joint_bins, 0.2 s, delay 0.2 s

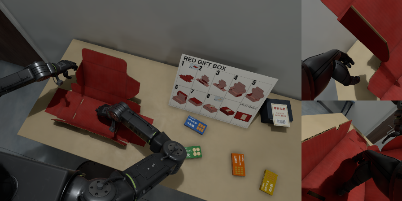R joints 45 39 -78 105 65 -46 -21, 408 -34 21, 1 2 -100, 17 98 2, 81, tips 13 -10 103, 17 89 104, 3 90 105, -10 90 102, -23 88 86. L joints 50 49 -66 100 40 -51 38, 573 188 104, 8 -3 -100, -95 30 -9, 36, tips 13 -15 104, 18 -64 105, 3 -63 106, -11 -64 102, -23 -65 92. Torso joints 751. Base. Camera 140 -334 1027, 38 9 -92, 24 -97 0

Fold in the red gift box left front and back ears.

126 127 127 125 128 130 126 254 128 128 128 128 128 128 128 128 128 128 128 128 128 128 128 128 128 128 128 128 128 128 113 128 128 128 128 128 128 128 128 128 128 128 128 128 128 128 128 128 128 128
